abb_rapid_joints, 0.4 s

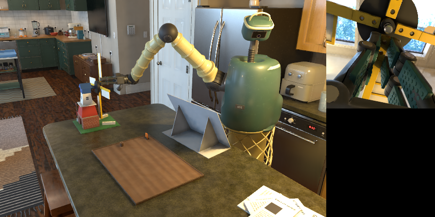R joints 137 19 -67 116 -27 84 -132, 531 -868 302, 86 -50 5, 50 86 13, 13. Torso joints 653. Base. Camera 1878 414 797, -80 -48 -36, -51 86 0
MoveAbsJ [137.5,18.8,-66.6,116.3,-26.5,83.5,-131.7], vmax, fine, tool0;
g_MoveTo 12.7;
Set_torso [653.3];
Set_base [0.0,0.0,0.0];

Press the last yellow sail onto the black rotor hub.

MoveAbsJ [137.2,19.0,-66.4,115.9,-26.4,83.2,-131.6], vmax, fine, tool0;
g_MoveTo 0.0;
Set_base [-0.1,0.0,0.0];
